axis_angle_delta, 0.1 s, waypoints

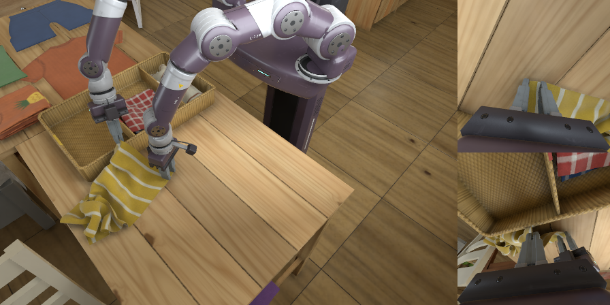R 561 -136 117, 16 31 -94, -98 19 -11, 2. L 497 2 13, 4 2 -100, 90 42 4, 22. Base. Camera 734 536 831, -42 -44 -79, -72 69 -1

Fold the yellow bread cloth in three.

right position: 0.0 0.0 0.0; rotation: -0.86 0.07 -0.51 0.7; gripper: 0.0
left position: 0.1 0.2 -0.4; rotation: 0.37 0.89 -0.26 0.2; gripper: 1.7
base: 0.0 0.0 0.0
